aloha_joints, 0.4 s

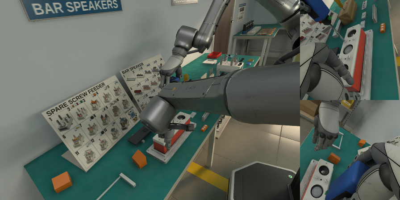R joints 133 21 -123 103 115 -7 29, 582 173 249, 0 0 -100, 44 90 0, 36, tips 14 24 134, 26 75 135, 7 77 135, -11 47 60. L joints 86 91 -101 115 129 -38 -54, 534 366 123, 0 -1 -100, -33 95 -1, 7, tips 16 -34 135, 17 -67 135, 7 -47 80, -11 -43 71. Torso joints 646. Base. Camera 354 772 565, 44 -75 -49, -89 -45 -11
[1.496, 1.582, -1.762, 2.001, 2.250, -0.661, -0.951, 0.07, 0.016, -0.034, 0.135, 0.017, -0.067, 0.135, 0.007, -0.047, 0.080, -0.011, -0.043, 0.071, 2.330, 0.364, -2.155, 1.794, 2.001, -0.120, 0.507, 0.34, 0.014, 0.024, 0.134, 0.026, 0.075, 0.135, 0.007, 0.077, 0.135, -0.011, 0.047, 0.060, 0.646, 0.000, 0.000, 0.000]

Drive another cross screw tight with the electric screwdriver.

[1.496, 1.582, -1.762, 2.000, 2.251, -0.662, -0.951, 0.07, 0.016, -0.034, 0.135, 0.017, -0.067, 0.136, 0.007, -0.047, 0.080, -0.011, -0.043, 0.071, 2.329, 0.358, -2.164, 1.794, 2.001, -0.110, 0.509, 0.20, 0.018, 0.064, 0.119, 0.023, 0.056, 0.129, 0.006, 0.057, 0.127, -0.011, 0.047, 0.060, 0.646, 0.000, 0.000, 0.000]
